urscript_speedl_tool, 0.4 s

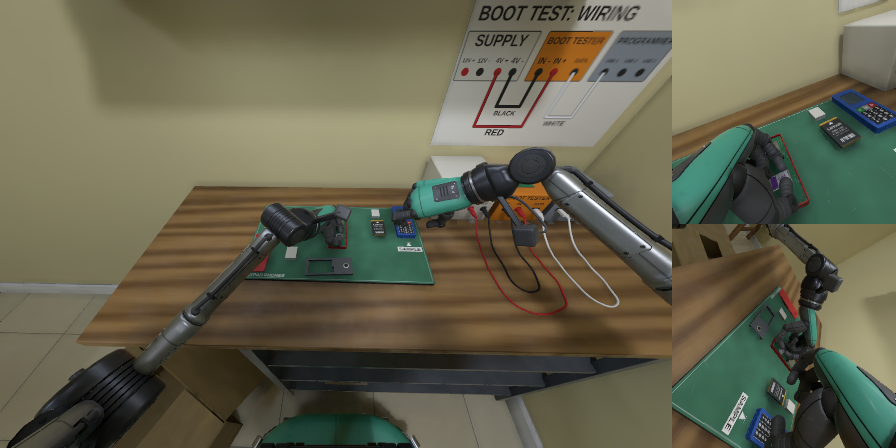R 173 357 342, -3 94 35, -100 -4 2, 26, tips 17 18 107, 16 75 108, 6 43 74, -9 40 66, -21 39 60. L 13 442 383, 42 91 5, -8 9 -99, 2, tips 18 -34 106, 18 -57 108, 6 -44 69, -10 -41 62, -21 -40 55. Base. Head 0 36. Camera 454, 0 72 70, 100 0 0

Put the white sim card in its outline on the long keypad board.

speedl(in_tool([0.011, 0.029, 0.003, 0.01, 0.01, 0.03]), a=5) # right
rq_move(179) # right
set_thumb([-0.001, -0.005, 0.000]) # right
set_index([0.001, 0.007, 0.000]) # right
set_middle([0.000, 0.000, 0.000]) # right
set_ring([0.000, 0.000, 0.000]) # right
set_little([0.000, 0.000, 0.000]) # right
speedl(in_tool([0.000, 0.000, 0.000, -0.01, 0.00, 0.00]), a=5) # left
rq_move(254) # left
set_thumb([0.000, 0.003, 0.002]) # left
set_index([-0.002, -0.003, 0.003]) # left
set_middle([0.000, 0.000, 0.000]) # left
set_ring([0.000, 0.000, 0.000]) # left
set_little([0.000, 0.000, 0.000]) # left
set_base([0.000, 0.000, 0.000])
set_head([0.00, 0.00])
